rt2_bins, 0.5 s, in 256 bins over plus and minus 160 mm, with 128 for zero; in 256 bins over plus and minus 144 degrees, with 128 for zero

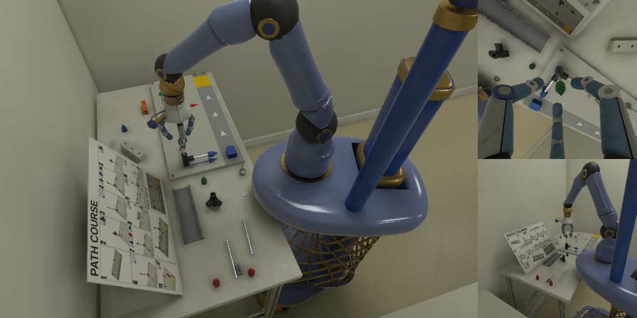R 467 -53 175, 4 4 -100, 41 -91 -2, 50, tips 0 -33 147, 29 16 146, -28 17 146. Base. Camera 238 611 868, 4 -64 -77, -100 -5 -1

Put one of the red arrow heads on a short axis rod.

0 111 199 149 121 125 170 165 128 128 128 128 128 128 128 128 128 128 128 128
